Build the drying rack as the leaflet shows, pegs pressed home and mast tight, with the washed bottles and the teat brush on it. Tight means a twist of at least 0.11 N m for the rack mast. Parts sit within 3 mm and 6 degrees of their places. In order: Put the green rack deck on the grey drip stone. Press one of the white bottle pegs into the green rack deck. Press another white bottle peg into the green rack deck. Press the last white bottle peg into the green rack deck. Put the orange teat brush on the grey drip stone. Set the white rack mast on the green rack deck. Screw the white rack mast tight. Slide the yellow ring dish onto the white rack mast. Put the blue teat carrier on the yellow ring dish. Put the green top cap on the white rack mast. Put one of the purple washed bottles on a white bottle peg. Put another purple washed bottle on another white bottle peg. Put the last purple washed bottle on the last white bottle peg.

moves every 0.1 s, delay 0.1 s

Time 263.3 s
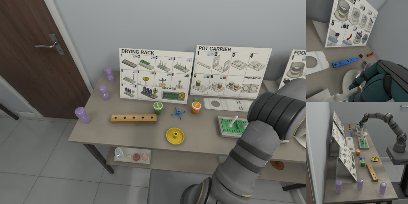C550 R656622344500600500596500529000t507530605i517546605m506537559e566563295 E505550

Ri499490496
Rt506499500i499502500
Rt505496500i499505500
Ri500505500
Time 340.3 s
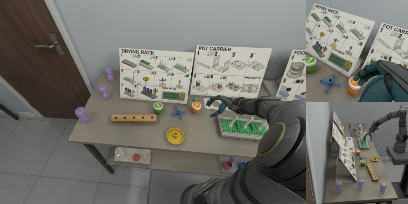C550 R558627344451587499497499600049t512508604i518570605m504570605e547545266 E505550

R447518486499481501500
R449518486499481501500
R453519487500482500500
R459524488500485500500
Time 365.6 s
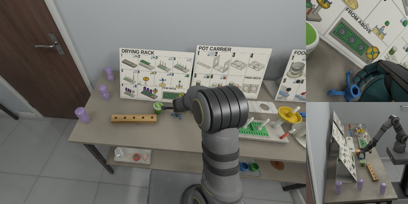C550 R535664370501600500539500592036t513515605i518564605m504564605e532557295 E505550

Rt500505500i500495500m500496500
Rt500505500i500496500m500496500
Rt500505500i500496500m500496500
Rt500505500i500496500m500496500
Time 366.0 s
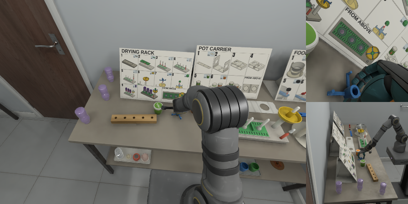C550 R535664370501600500539500592025t513521605i518558605m504559605e532557295 E505550

Rt500505500i500496500m500496500
Rt500505500i500496500m500496500
Rt500505500i500495500m500496500
Rt500500499i500501500m500498500
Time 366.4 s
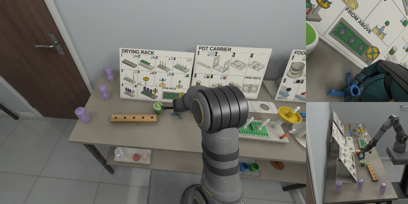C550 R535664370501600500539500592018t513525605i518555605m504555605e532557295 E505550

Rt500506498i500497499m500499499
Rt501512496i499494498m500498499
Rt501514496i499492498m500497499
Rt501512497
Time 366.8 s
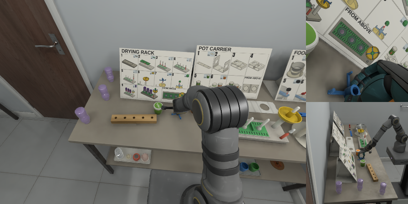C550 R535664370501600500539500592015t513527604i517555605m504555605e532557295 E505550

hold
hold
Rm500496498
hold
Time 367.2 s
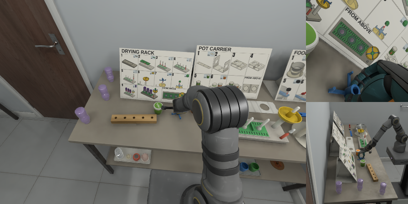C550 R535664370501600500539499592015t513527604i517555605m504555605e532557295 E505550

R501498500t501512496i500491497
R501495499
R500490499
R500484500m500496499
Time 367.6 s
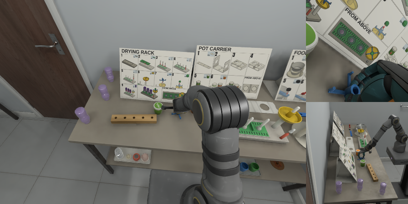C550 R535663370501600500539500592015t513527604i518554605m503554605e532556294 E505550

R500477500
R501471500
R502465500
R505460500
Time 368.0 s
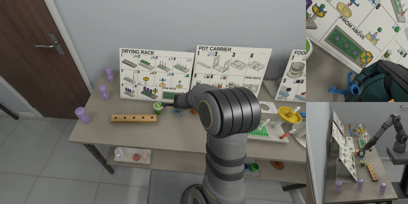C550 R535655370501600500539499592015t513527604i518554605m503554605e536553288 E505550

R512457499500501500500
R522457497500505500500
R533462496499508500500
R541469495499511500500
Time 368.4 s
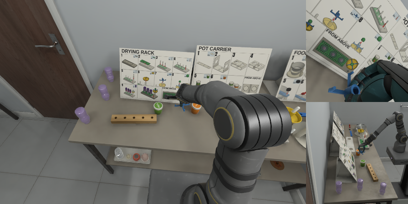C550 R540641369501600501542499591015t513527604i518554605m503554605e539549279 E505550

R546475495499512500500
R549478495500513500500
R550480495500513500500
R551480495500513500500
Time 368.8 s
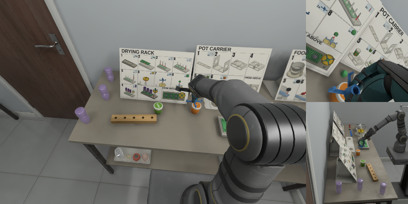C550 R555632367501600500554500584015t513527604i518554605m503554605e542547275 E505550

R551480494500512500500
R551480494500512499500
R551480494500512499500
R551481494500513499500
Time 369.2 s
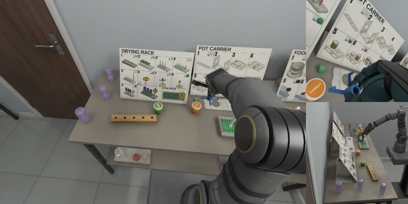C550 R572625365501600500566500575014t513527604i518554605m503554605e544547273 E505550

R551482494500513500500t500512496
R551483493500513500500
R551485492500513500500
R551486491500514500500
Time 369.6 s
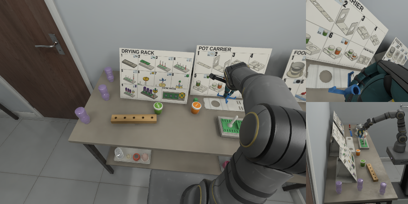C550 R592618362500600500578500562014t512527604i518554605m503554605e546548275 E505550

R551488490500514500500
R552489489500514499500
R552490488500514499500
R552490487500514499500
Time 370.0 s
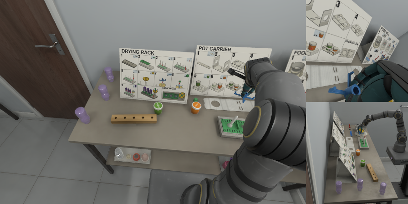C550 R609614359501600500587500549014t512527604i518554605m503554605e550549278 E505550

R552490488500514500500
R552490487500515500500
R552491488500515500500
R551492488500516499500
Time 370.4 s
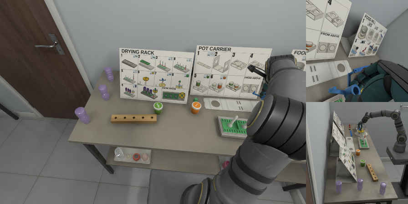C550 R627611354500600500595500533014t512527604i518554605m503554605e555552283 E505550

R550493487500514499500
R548494486500512499500
R544495485500510500500m501495498
R539498486500508500500
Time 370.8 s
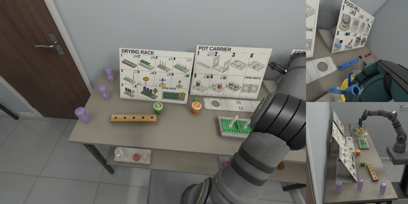C550 R643608350500600499598500518014t512527604i518554605m503554605e562556288 E505550

R533499488500507500500
R528500490500506499500
R522500492500505499500
R516500494500504499500
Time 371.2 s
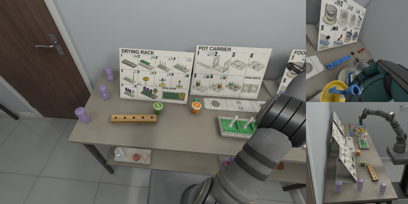C550 R652608346500600499599500511014t512527604i518554605m504554605e568561290 E505550

R510500496
hold
hold
hold
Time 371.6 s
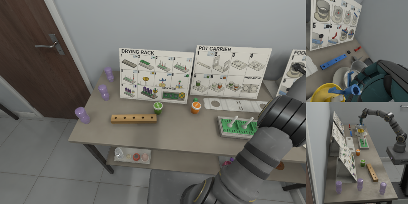C550 R656608345501600499600499508014t512527604i518554605m504554605e569562291 E505550

hold
hold
hold
R499500500
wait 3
R499503500
R499507500
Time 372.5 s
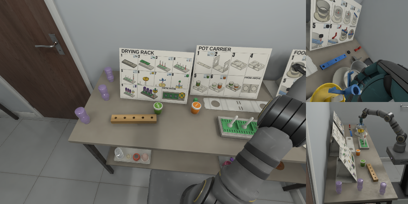C550 R656609345501600499600499508014t512527604i518554605m504554605e569562291 E505550

R500509500t502512497
R500509500
R500508500
R500508500
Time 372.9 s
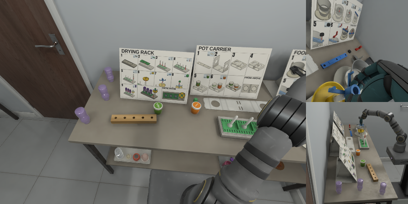C550 R656612345501600499600499508014t513527605i518554605m504554605e569562291 E505550

hold
hold
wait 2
R500501500
R500502500
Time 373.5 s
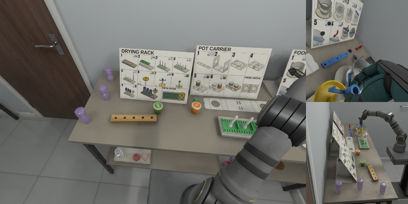C550 R656613344501600499600499508014t513527605i518554605m504554605e569562291 E505550

R500503500
R499504500
R499504500
R500504500
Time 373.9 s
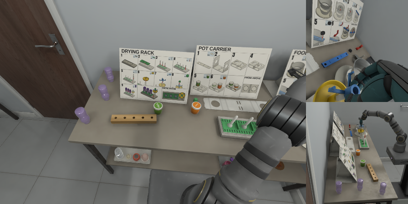C550 R655614344501600499600499508014t513527605i518554605m504554605e569562291 E505550

R500504500
R501504500
R500504501
R500503501
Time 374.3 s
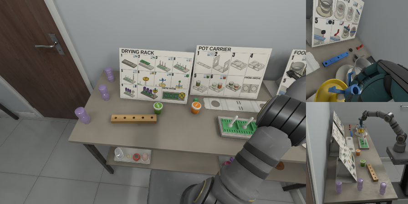C550 R656616344501600499600499508014t513527605i518554605m504554605e569562291 E505550

R500504501
R500505500
R500506500
R500506500
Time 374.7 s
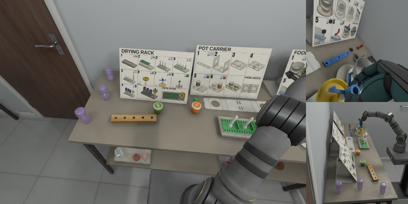C550 R656618345501600499600499508014t513527605i518554605m504554605e569562291 E505550

R500506500
R500506500
R500506500
R500505500
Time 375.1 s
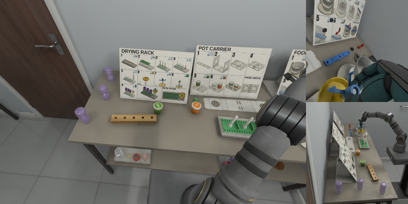C550 R656620345501600499600499508014t513527605i518554605m504554605e569562292 E505550

R500505500
R500506500
R500506500
R500506500
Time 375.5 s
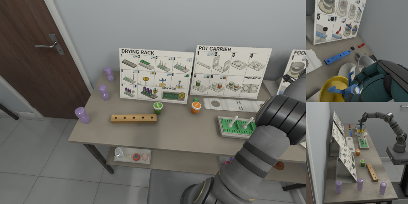C550 R656622344501600499600499508014t513527605i518554605m504554605e569563292 E505550

R500506500
R500506500
hold
R500499500
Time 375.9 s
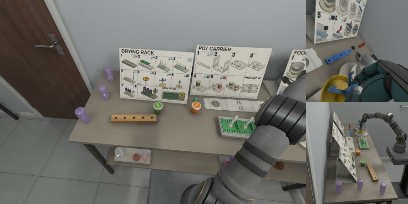C550 R656623344501600499600499508014t513527605i518553605m504554605e569563292 E505550

hold
hold
hold
hold
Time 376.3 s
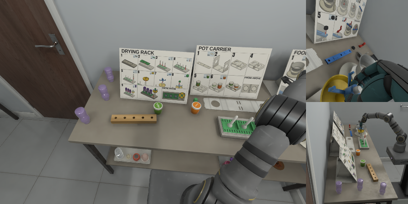C550 R656623344501600499600499508014t513527605i518553605m504554605e569563292 E505550

hold
Rt500509498i499495499m500497499
Rt500503500i500498500m500499500
Rt500499500i500501500m500501500
Rt500499500i500501500m500501500
Rt500498500i500502500m500502500
Rt500498500i500502500m500503500
Rt500492499i500507500m500507500
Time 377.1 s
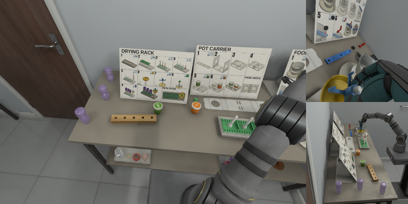C550 R656623344501600499600499508020t513524605i518556605m504557605e569563292 E505550

Rt500490499i500509500m500509500
Ri500506500m500506500
Ri500503500
hold
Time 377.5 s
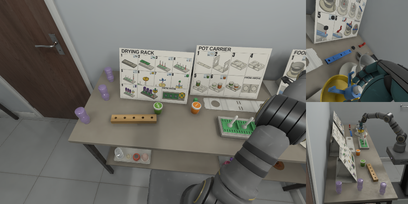C550 R656623344501600499600499508037t513514604i518564605m504564605e569563292 E505550

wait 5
R500495500
R500489500
R499480500
R497474501
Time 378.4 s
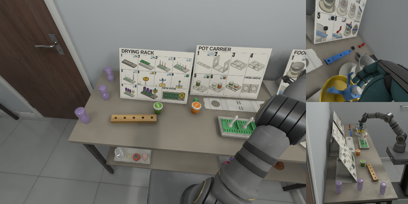C550 R656620344501600499600499508038t513514604i518564605m504564605e569562292 E505550

R490474506500497500500
R481478513500493500500
R469488521500488500500
R459496527500485500500
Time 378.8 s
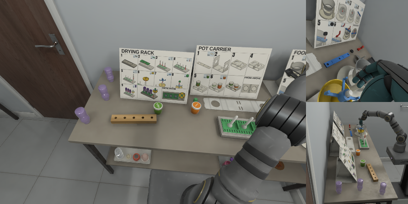C550 R652613347501600499599499513038t513514604i518564605m504564605e566559290 E505550

R454502530500483501500
R452504530500482501500
R452505530500482501500
R452505530500482500500
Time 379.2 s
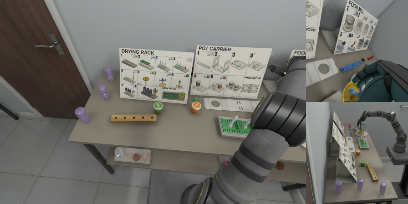C550 R636613357501600499595499533038t513514604i518564605m504564605e559556288 E505550

R451506529500483500500
R451508528500483501500
R451511527501484501500
R452514527500485501500
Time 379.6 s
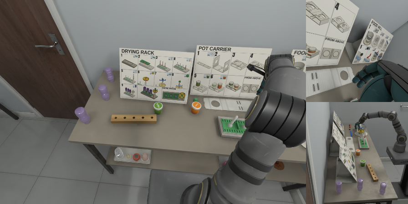C550 R619615366501600500586500551038t513514604i518564605m504564605e555554287 E505550

R452517526500486500500
R452520525500487500500
R452521523500487500500
R451521523500487500500
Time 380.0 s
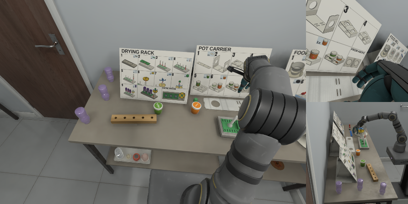C550 R601622376501600500575499566038t513514604i518564605m504564605e551554289 E505550

R451521523500487500500
R452521523500487501500
R453521524501487501500
R453522524501487501500
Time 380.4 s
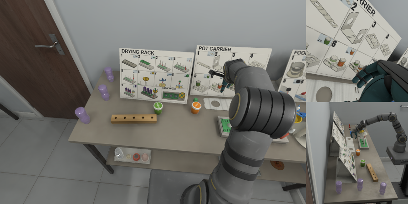C550 R585630384501600500564500577038t513514604i518564605m504564605e549556293 E505550

R454524523500486500500
R457527521500487500500
R465533517500491500500
R474538514
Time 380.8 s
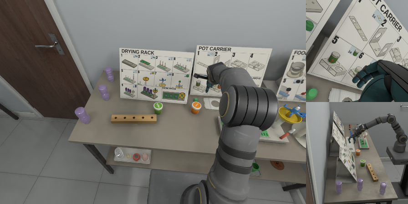C550 R572638391501600500553500585038t513514604i518564605m504565605e546560298 E505550

R483538510
R490535508
R494527505
R496519503
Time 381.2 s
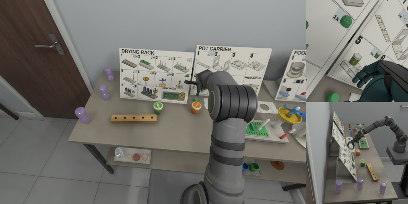C550 R565652395501600500551500586038t513514604i518564605m504565605e543565305 E505550

R498510501
hold
hold
hold
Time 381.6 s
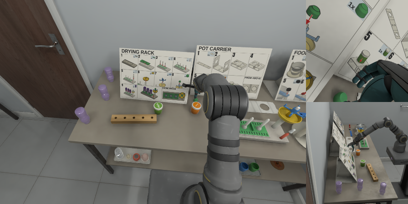C550 R565654395501600500551499586038t513514604i518564605m504565605e542566306 E505550

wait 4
R501500500
hold
hold
R501505500t500499500i500502500m500501500
R502510499
R502516499
R502519498
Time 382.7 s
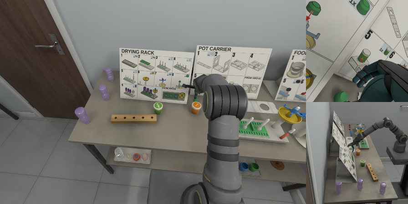C550 R565657395500600500551500586039t513513604i518566605m504565605e542567307 E505550

R501518499
R500517499
R500513500
R501510500
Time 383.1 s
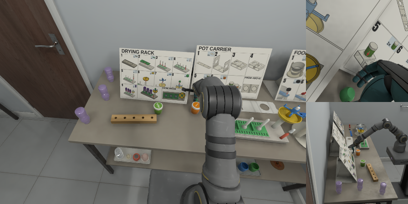C550 R565663395500600500551500586040t513513604i518566605m504565605e541570309 E505550

R501507500
R501504500
hold
hold
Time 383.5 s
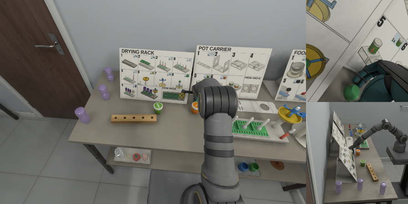C550 R566665395501600500551499586040t513513604i518566605m504565605e541571310 E505550

hold
R500501500
hold
R500501500
hold
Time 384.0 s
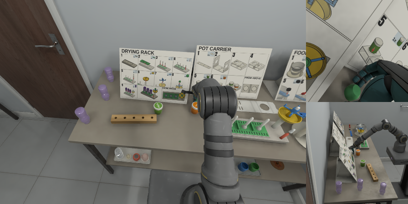C550 R565666395501600500551499586040t513513604i518566605m504565605e541571310 E505550

hold
R501500500t500505500i500495500m500495500
hold
Ri500495500m500495500
Rt500504500i500495500m500495500
Ri500495500m500495500
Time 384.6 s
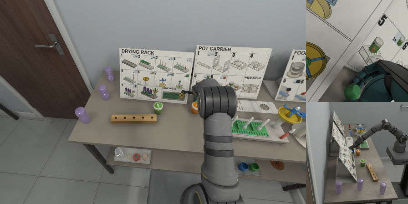C550 R566666395501600500551499586029t513518604i518560605m504559605e541571310 E505550

Rt500503500i500495500m500495500
Rt500503500i500495500m500495500
Rt500504500i500495500m500495500
Rt500499500i499500500m500495500
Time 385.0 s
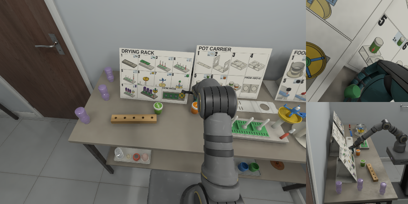C550 R566666395501600500551499586022t513520604i518555606m504554605e541571310 E505550

Rt500504499i499497499m500500499
Rt501510498i499494498m500499499
Rt501511498
Rm500498499
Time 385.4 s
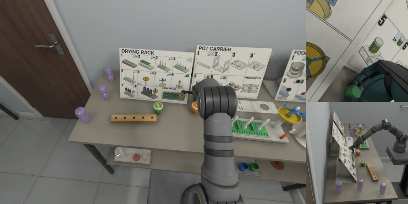C550 R566666395501600500551499586020t513521604i517554605m504554605e541571310 E505550

Rt500510498i500493498m500497499
Rm500496499
hold
Ri500492498
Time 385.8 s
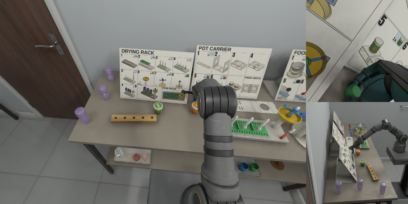C550 R566666395501600500551499586020t513522604i518554605m503553605e541571310 E505550

Rt500511497
hold
hold
R500497500t501512497
